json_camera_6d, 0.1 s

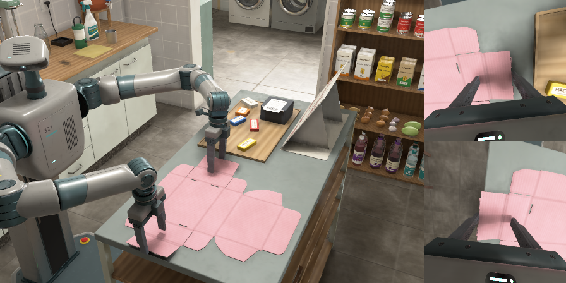R -181 295 1362, 5 81 59, 43 -55 71, 92. L 17 85 1713, -2 89 46, 43 -40 81, 92. Base. Camera 992, -1 -85 -52
{"right": {"position": [-0.181, 0.295, 1.362], "rotation": [-0.900, -0.219, 0.376, 0.432, -0.551, 0.714], "gripper": 0.092}, "left": {"position": [0.017, 0.085, 1.713], "rotation": [-0.903, -0.215, 0.371, 0.428, -0.402, 0.810], "gripper": 0.092}, "base": [0.000, 0.000, 0.000]}

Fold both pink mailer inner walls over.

{"right": {"position": [-0.178, 0.284, 1.363], "rotation": [-0.902, -0.216, 0.374, 0.428, -0.565, 0.705], "gripper": 0.090}, "left": {"position": [0.013, 0.078, 1.701], "rotation": [-0.902, -0.215, 0.374, 0.430, -0.385, 0.816], "gripper": 0.090}, "base": [0.000, 0.000, 0.000]}
